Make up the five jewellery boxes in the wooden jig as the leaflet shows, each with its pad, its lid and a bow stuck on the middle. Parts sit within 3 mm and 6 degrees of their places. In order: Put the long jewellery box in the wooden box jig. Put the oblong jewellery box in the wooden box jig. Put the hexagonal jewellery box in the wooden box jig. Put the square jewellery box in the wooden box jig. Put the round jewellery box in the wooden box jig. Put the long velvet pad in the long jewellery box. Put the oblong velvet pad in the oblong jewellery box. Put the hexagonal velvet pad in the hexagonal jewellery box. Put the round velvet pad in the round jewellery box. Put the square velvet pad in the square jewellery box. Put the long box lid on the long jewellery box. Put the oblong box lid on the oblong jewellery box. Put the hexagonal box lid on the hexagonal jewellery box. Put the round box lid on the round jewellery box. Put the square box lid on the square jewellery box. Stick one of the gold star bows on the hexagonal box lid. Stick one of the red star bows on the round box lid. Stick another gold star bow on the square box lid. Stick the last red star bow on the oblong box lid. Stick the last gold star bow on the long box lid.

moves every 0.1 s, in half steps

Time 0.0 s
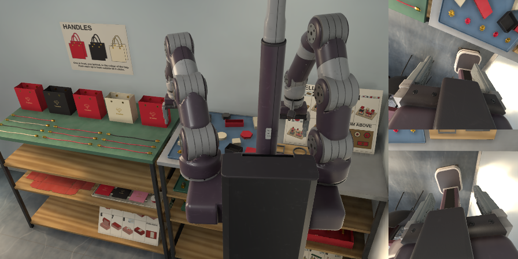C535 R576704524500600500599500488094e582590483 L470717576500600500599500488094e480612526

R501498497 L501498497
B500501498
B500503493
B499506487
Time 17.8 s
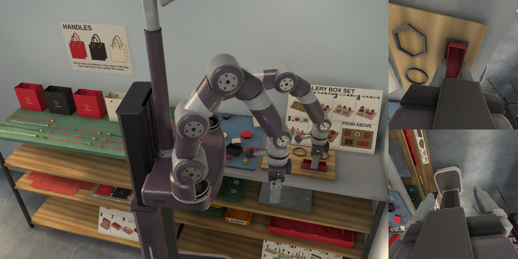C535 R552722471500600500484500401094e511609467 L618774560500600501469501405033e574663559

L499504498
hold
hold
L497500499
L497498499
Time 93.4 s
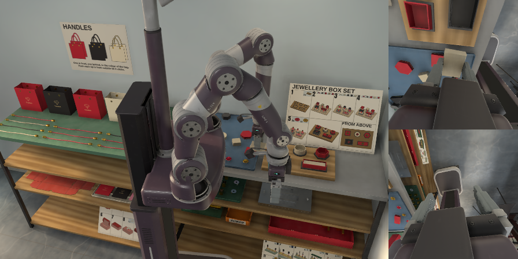C535 R552722471500600500484500401094e510610467 L561759581499600500463500407047e553633578

L588498461499492498500
L583502463499492498500
L574508468499494498500
L557518475499496498500
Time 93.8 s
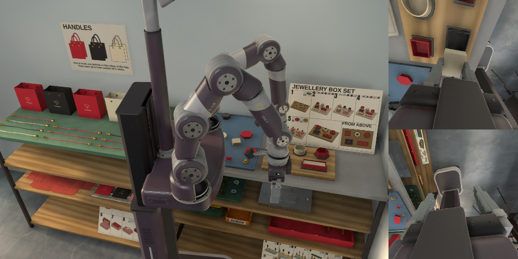C535 R552722471500600500484500401094e511610467 L577760574499600500467500406047e558636569

L538526481
L520524489499498498500
L507518496
hold
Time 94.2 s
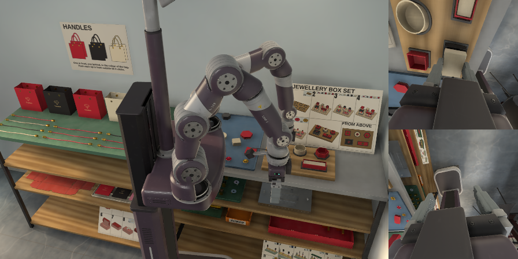C535 R552722471500600500484500401094e510610467 L584766571500600500469500405047e562642568

L497502499
hold
hold
L498498501
hold
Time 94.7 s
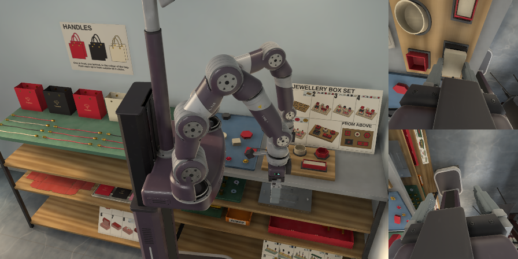C535 R552722471500600500484500401094e511610467 L584766571500600500469500405047e563642568

hold
L496498501
hold
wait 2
L497498497
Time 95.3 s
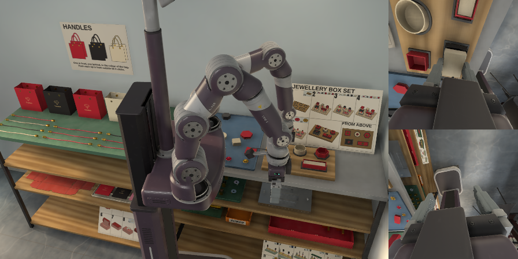C535 R552722471500600500484500401094e511610467 L584766572500600500469500405047e563642568

L499498496
L499498496
L499498496
hold
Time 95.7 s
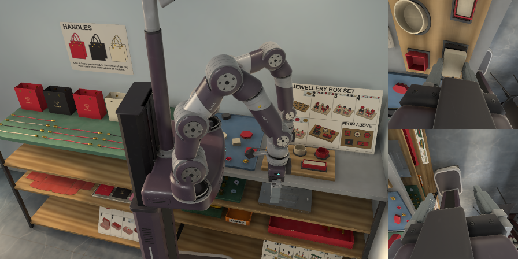C535 R552722471500600500484500401094e511610467 L584766571500600500469500405047e563642567

hold
L497502499
L498506501
L498510501
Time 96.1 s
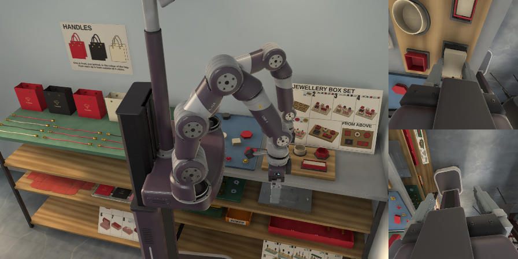C535 R552722471500600500484500401094e510610467 L584767571500600500469500405047e563643568

L497512499
L497510499
L497506499
hold
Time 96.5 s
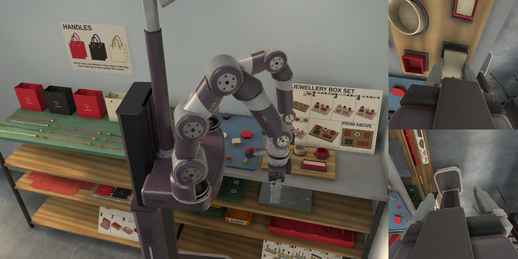C535 R552722471500600500484500401094e510610467 L584769571500600500469500405047e564645568

hold
hold
L500500500500500500509
hold
L497498499
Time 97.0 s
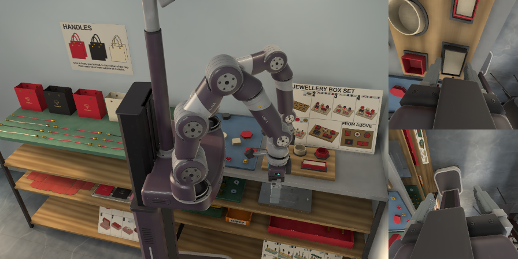C535 R552722471500600500484500401094e510610467 L584770571500600500469500405056e564645568

hold
hold
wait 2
L500490500
L498482501
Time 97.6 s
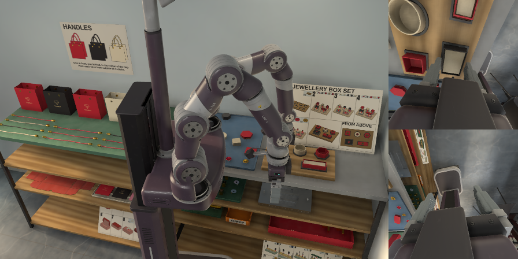C535 R552722471500600500484500401094e511610467 L584768571500600500469500405056e564645568

L494474508500496500500
L488468521500492500500
L476478543500486500500
L466490565500480500500
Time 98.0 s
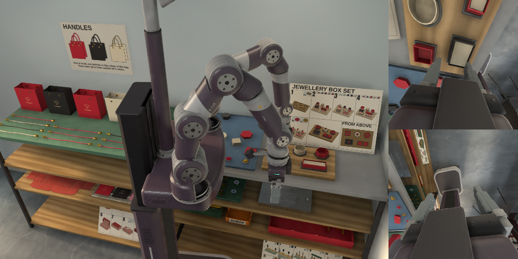C535 R552722471500600500484500401094e511610467 L580764578500600500477500403056e560640571

L458496579500476500500
L454498586500474500500
L453498589501472502500
L451496589501472502500
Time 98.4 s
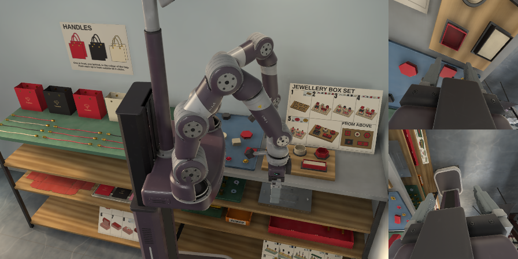C535 R552722471500600500484500401094e511610467 L571763597500600499497499400056e554639586

L453496589502474499500
L454498591502472499500
L452498591503472501500
L451498589503474501500
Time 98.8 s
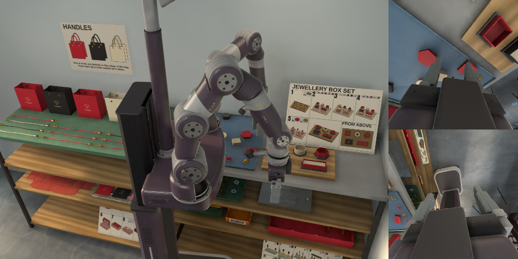C535 R552722471500600500484500401094e511610467 L561763617500600499517499402056e545640600

L453498589503472501500
L453498589503472501500
L452498591503472501500
L454498591503472501500
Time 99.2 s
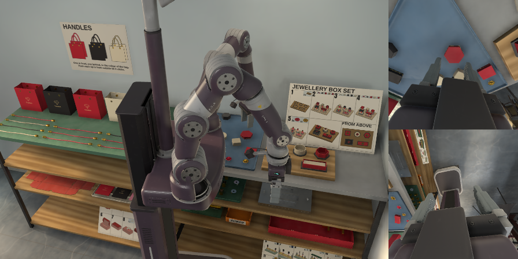C535 R552722471500600500484500401094e511610467 L551763636500600499538499407056e536642611

L454500591503474501500
L456500592503474501500
L456500590503472501500
L453500589502472499500
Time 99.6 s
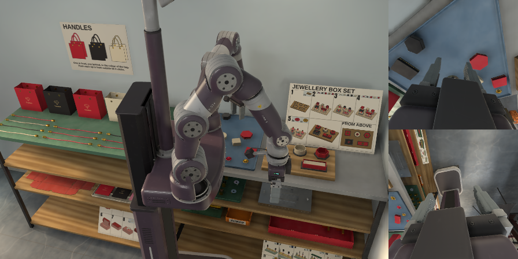C535 R552722471500600500484500401094e511610467 L541763656500600499556499417056e527647620

L453500589502472499500
L454504586503474501500
L457510581503476501500
L464518570503478501500
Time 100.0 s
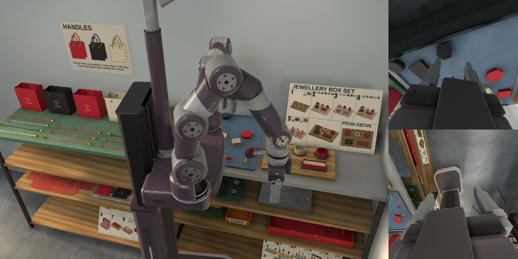C535 R552722471500600500484500401094e511610467 L533765672500600499569499428056e519655628

L477530545503486501500
L489538518502494499500
L497532503502498499500
L499520498
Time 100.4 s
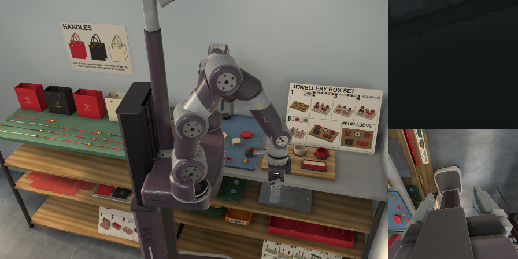C535 R552722471500600500484500401094e511610467 L529773679500600499574499433056e517665632

L499508496
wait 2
L500498500
hold
L500502500
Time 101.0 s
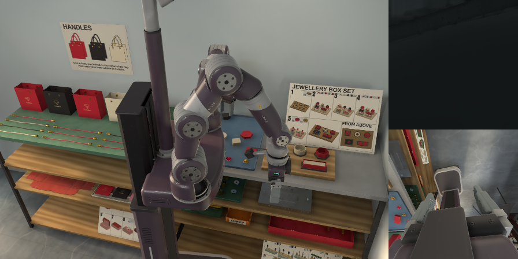C535 R552722471500600500484500401094e511610467 L529773678500600500574500433056e517665632

L497506499
L497510499
L497514499
L497514499
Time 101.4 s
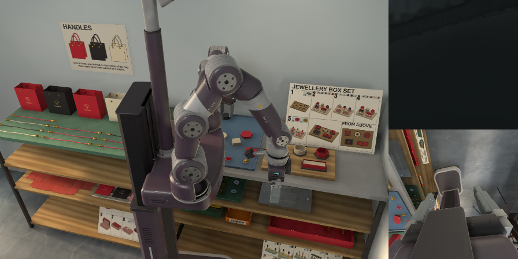C535 R552722471500600500484500401094e511610467 L529776679500600500574500433056e517668632

L497510499
L500504500
hold
hold
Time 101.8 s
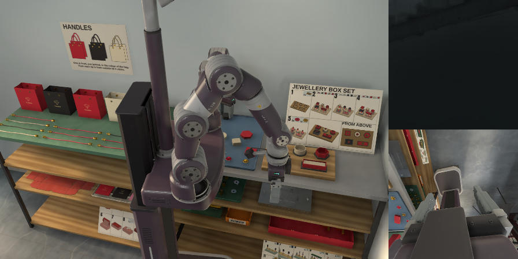C535 R552722471500600500484500401094e511610467 L529778679500600500574500433056e517669633

hold
hold
hold
L501498496
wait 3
L497496499500500500497
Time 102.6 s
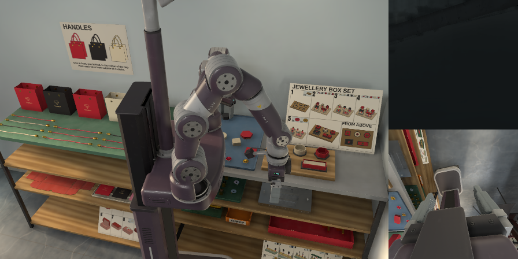C535 R552722471500600500484500401094e511610467 L529778678500600500574500433056e517669633

hold
L499498498500500500497
L499498498500500500497
L499498498500500500497
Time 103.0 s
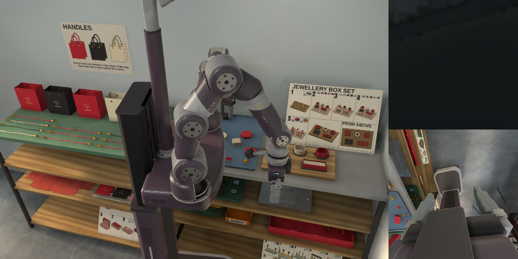C535 R552722471500600500484500401094e511610467 L529778678500600500574500433050e517669633

L499498498500500500497
L499498498500500500497
L499498498502500499497
L499498498502500499497
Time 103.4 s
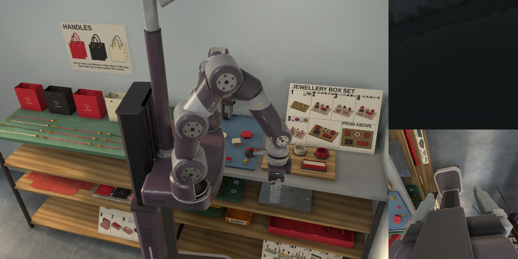C535 R552722471500600500484500401094e511610467 L529778678500600500574500433044e517669633

hold
L499498498500500500497
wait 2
L499490498
L499482498
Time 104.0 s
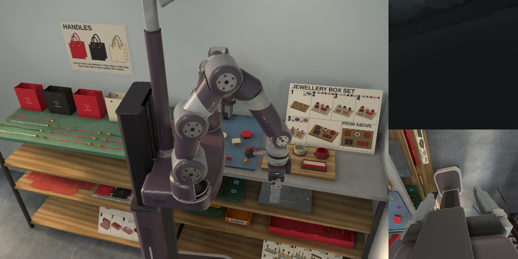C535 R552722471500600500484500401094e511610467 L529777678500600500574500433044e517668632

L499468498
L499454496
L501440496
L506434486
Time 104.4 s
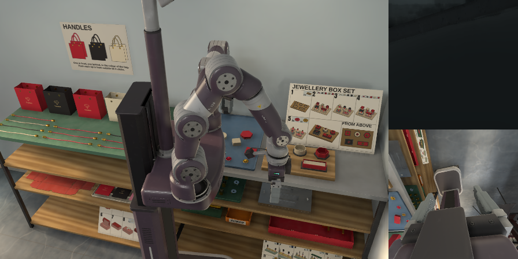C535 R552722471500600500484500401094e511610467 L530766678500600501574500433044e517660631

L523446461
L537466433498502501500
L546484420
L549492417
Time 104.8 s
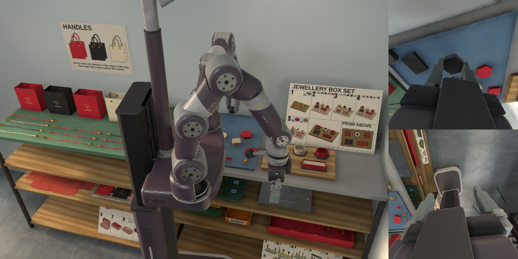C535 R552722471500600500484500401094e511610467 L538760664500600501573500432044e522649624

L549496417498502501500
L548498415
L548498415
L549500417499502498500
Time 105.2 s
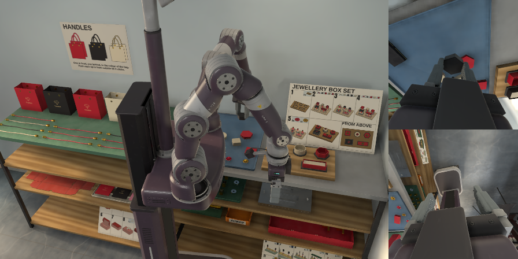C535 R552722471500600500484500401094e511610467 L549759646500600501573501431044e530643615

L551500418499504498500
L549500419
L549498419
L551498418497502499500
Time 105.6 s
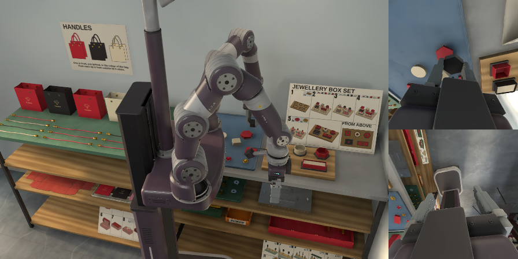C535 R552722471500600500484500401094e511610467 L561760628500600501572501430044e539640606

L549498417
L549496417498502501500
L551498416500502500500
L555500417499502498500
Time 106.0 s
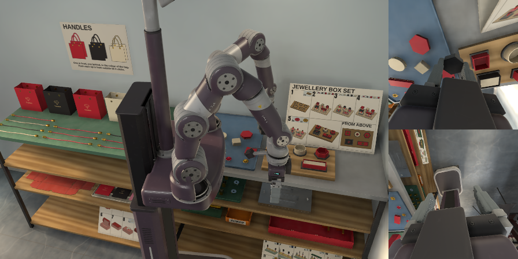C535 R552722471500600500484500401094e511610467 L572759611499600501571501429044e548638595

L564500425497502499500
L571500433497502499500
L578502443
L585502451499502498500
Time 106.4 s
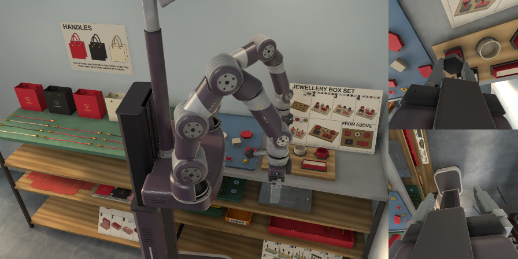C535 R552722471500600500484500401094e511610467 L586760599499600500570501428044e557641585

L588500459499504498500
L587500464
L588498467
L588496467499502498500
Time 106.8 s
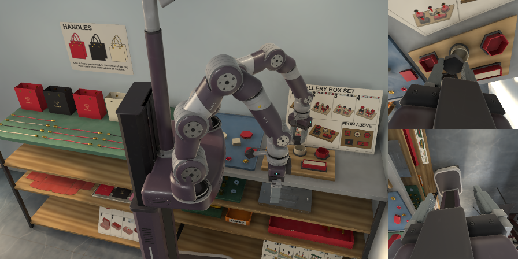C535 R552722471500600500484500401094e510610467 L608760590499600500569501427044e565648578

L590498465
L587500464499502498500
L582502467
L573508472499502498500
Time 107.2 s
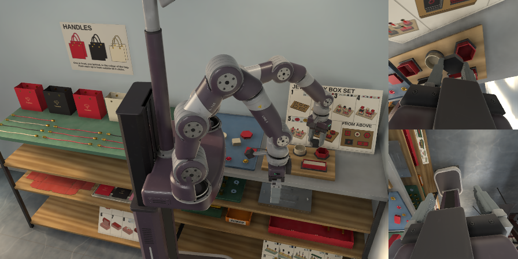C535 R552722471500600500484500401094e510610467 L626760583499600500568501426044e572659572

L554518478
L535524485
L517522493
L504516499
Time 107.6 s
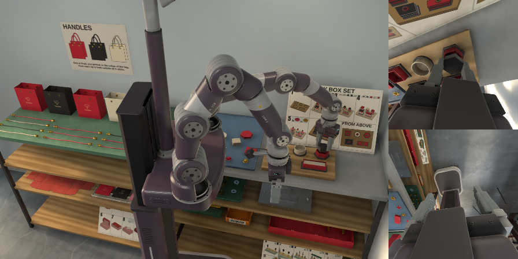C535 R552722471500600500484500401094e510609467 L633765580499600500567500426044e576670570

L498508501
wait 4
L497498499
hold
hold
L496498501
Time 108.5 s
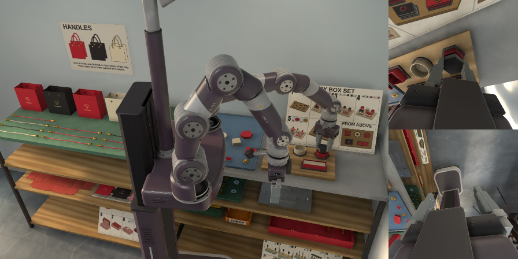C535 R552722471500600500484500401094e510610467 L633766580500600500567500426044e576671571

L496500501500502500500
hold
L497502499
L497506499
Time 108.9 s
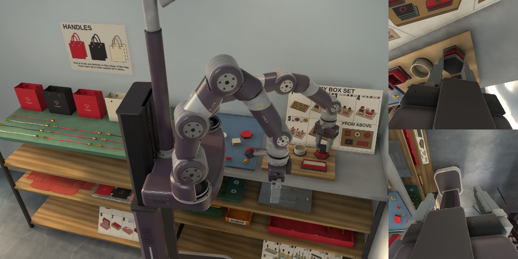C535 R552722471500600500484500401094e510610467 L633767581500600500566500425044e576671571

L498506501
L498502501
hold
hold
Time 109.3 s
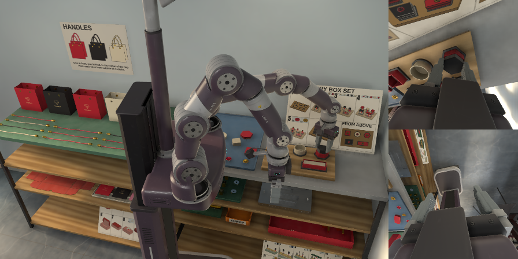C535 R552722471500600500484500401094e510610467 L633768581500600500566500425044e576672571

hold
L497502499
L497506499
L499506498
L499504498
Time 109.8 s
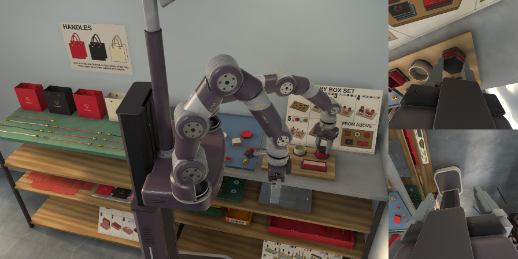C535 R552722471500600500484500401094e510610467 L633769581499600500566500425044e576674571

L497502499
hold
hold
hold
L497496499500500500512
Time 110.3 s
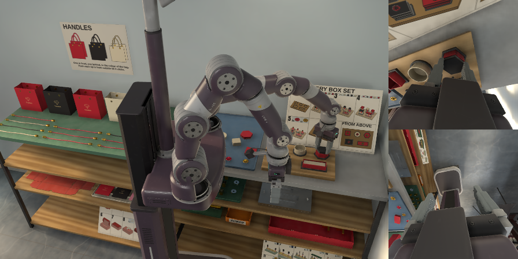C535 R552722471500600500484500401094e510610467 L633770581500600500566500425044e576674571

hold
hold
L497498499
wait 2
L497490499
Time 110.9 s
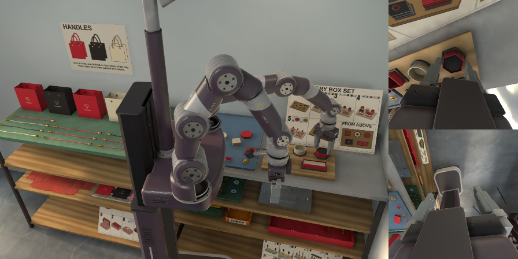C535 R552722471500600500484500401094e510610467 L633770581499600500566500425056e576674571

L496482499
L488472502
L475468508500498500500
L451476518499494498500
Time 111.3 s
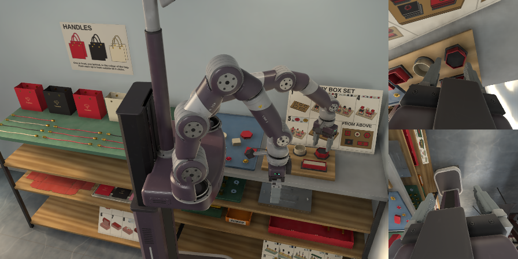C535 R552722471500600500484500401094e510610467 L631765581500600500567500426056e575667571

L426486526500490500500
L413492530501488502500
L407496532501488502500
L405498533500488500500
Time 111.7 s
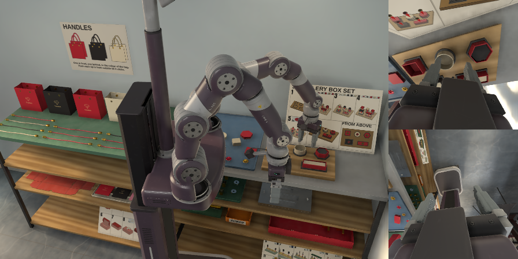C535 R552722471500600500484500401094e510610467 L613763588500600500573500431056e568654576

L407498532500488500500
L405498533501488502500e472462530
Re500502500 L404498535501488502500e473464532
L407498538501488502500
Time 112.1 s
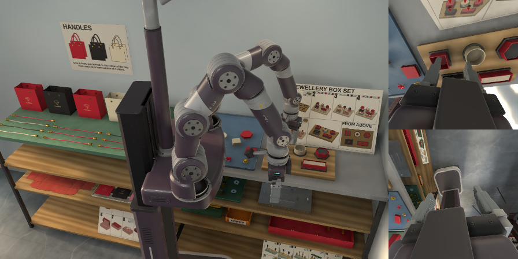C535 R552722471500600500484500401094e511609467 L593763595501600500579499439056e561645583

L410498540501488502500
L412496547501488502500
L417498556501488502500
L422498565501488502500
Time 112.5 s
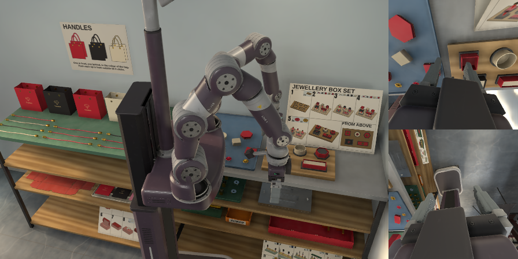C535 R552722471500600500484500401094e510610467 L574763606501600499584499446056e552641592

L428498570501488502500
L429500573501488502500
L430500575503486501500
L429498573503486501500
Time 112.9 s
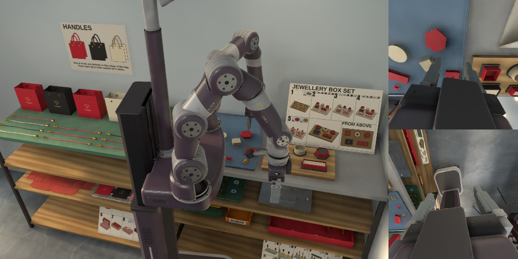C535 R552722471500600500484500401094e510610467 L558763622500600499589499454056e542640604

L426498570503488501500
L428498570501488502500
L430498569501488502500
L427498572503488501500
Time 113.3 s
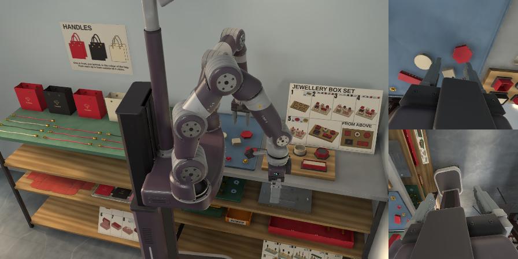C535 R552722471500600500484500401094e510610467 L543763637500600499593499463056e530641614

L425496573503488501500
L424498571501488502500
L426500570503488501500
L427500572503488501500
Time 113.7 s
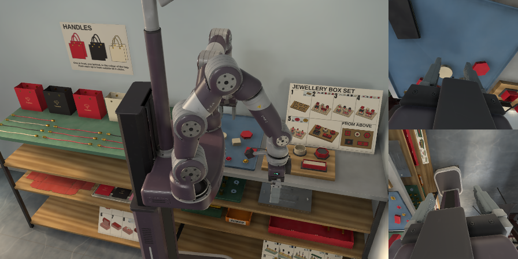C535 R552722471500600500484500401094e510610467 L529763650500600499596499470056e517644622

L428498576503488501500
L429498573501488502500
L428498571501488502500
L426498570503488501500
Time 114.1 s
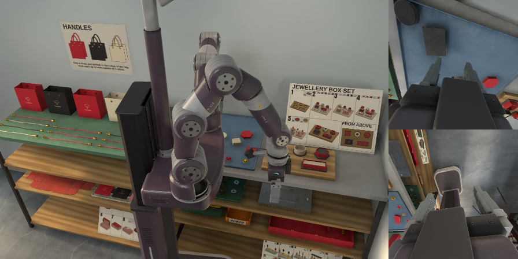C535 R552722471500600500484500401094e510610467 L511763668500600499598500481056e506649628

L426498570502488499500
L427500572502486499500
L428502571503488501500
L435510565503490501500
